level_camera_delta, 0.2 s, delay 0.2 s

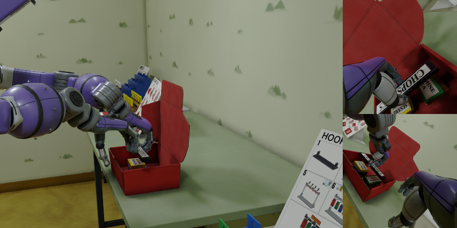R -153 337 1061, 19 97 17, 71 -26 66, 65, tips 15 6 125, 21 87 126, 4 87 125, -12 87 122. L -115 400 1307, -7 98 20, -95 -1 -30, 24, tips 15 -26 124, 21 -65 125, 4 -65 126, -12 -63 122. Base. Camera 1305, -1 21 98, 100 3 0

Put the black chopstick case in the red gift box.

R500500500500500500501t500500500i500500500m500500500r500500500 L502540500501500499485t501475492i499515495m500512495r500500500 B500500500
